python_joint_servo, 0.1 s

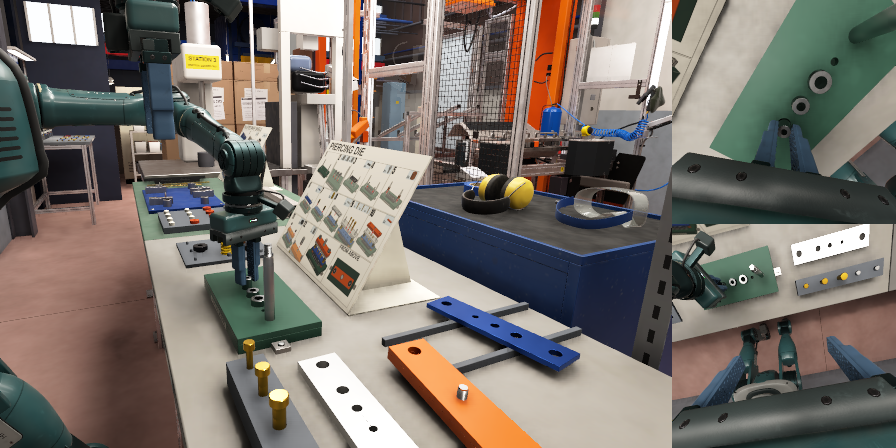R joints 123 50 -85 124 -55 102 -102, 304 -174 317, 0 0 -100, 0 -100 0, 110. L joints 90 12 -105 90 90 -76 10, 441 -1 49, 0 1 -100, -92 -39 -1, 17. Torso joints 420. Base. Camera 265 -719 337, 43 87 -25, 90 -44 1
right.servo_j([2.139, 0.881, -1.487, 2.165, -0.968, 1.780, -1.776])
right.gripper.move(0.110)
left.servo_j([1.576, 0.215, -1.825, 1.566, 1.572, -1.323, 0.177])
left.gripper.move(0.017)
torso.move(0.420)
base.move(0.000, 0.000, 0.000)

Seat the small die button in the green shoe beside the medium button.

left.servo_j([1.567, 0.214, -1.830, 1.562, 1.565, -1.316, 0.176])
left.gripper.move(0.007)
